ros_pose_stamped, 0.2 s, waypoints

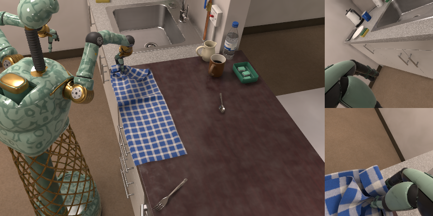R 432 -147 22, -10 -26 -96, 35 89 -28, 0, tips 12 40 104, 15 51 105, 2 47 105. L 329 194 105, 0 0 -100, -94 -34 0, 81, tips 13 10 103, 18 -89 104, 3 -89 105. Camera -709 -927 1173, 63 30 -72, 48 -88 5
right_pose: {position: {x: 0.4318, y: -0.1473, z: 0.0221}, orientation: {x: -0.186, y: -0.972, z: 0.139, w: 0.026}}
right_gripper: {position: 0.0000}
right_thumb: {thumb_x: 0.0116, thumb_y: 0.0401, thumb_z: 0.1041}
right_index: {index_x: 0.0147, index_y: 0.0514, index_z: 0.1046}
right_middle: {middle_x: 0.0020, middle_y: 0.0469, middle_z: 0.1052}
left_pose: {position: {x: 0.3290, y: 0.1937, z: 0.1051}, orientation: {x: 0.818, y: -0.575, z: 0.001, w: 0.001}}
left_gripper: {position: 0.0806}
left_thumb: {thumb_x: 0.0127, thumb_y: 0.0103, thumb_z: 0.1033}
left_index: {index_x: 0.0178, index_y: -0.0890, index_z: 0.1043}
left_middle: {middle_x: 0.0035, middle_y: -0.0895, middle_z: 0.1053}

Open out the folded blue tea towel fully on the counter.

right_pose: {position: {x: 0.4320, y: -0.1474, z: 0.0218}, orientation: {x: -0.186, y: -0.972, z: 0.139, w: 0.026}}
right_gripper: {position: 0.0124}
right_thumb: {thumb_x: 0.0129, thumb_y: 0.0244, thumb_z: 0.1041}
right_index: {index_x: 0.0169, index_y: 0.0553, index_z: 0.1051}
right_middle: {middle_x: 0.0032, middle_y: 0.0554, middle_z: 0.1052}
left_pose: {position: {x: 0.3292, y: 0.1936, z: 0.1050}, orientation: {x: 0.818, y: -0.575, z: 0.001, w: 0.000}}
